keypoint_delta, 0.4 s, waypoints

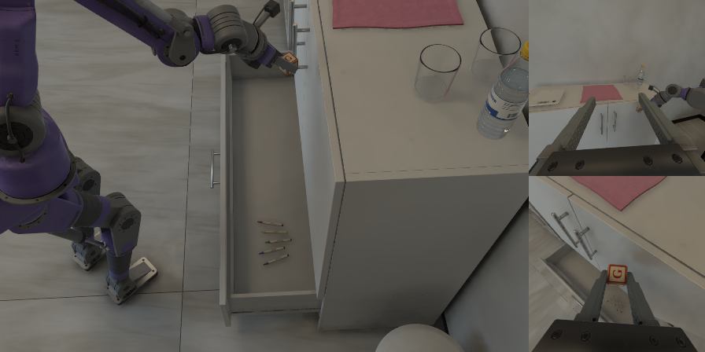R 28 852 883, 50 77 41, 61 3 -79, 33. L -276 586 1153, 96 7 -27, -26 -16 -95, 80. Camera 1626, -2 83 56, 100 3 0

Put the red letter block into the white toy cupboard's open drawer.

R476633580500505486464503541 L500500500
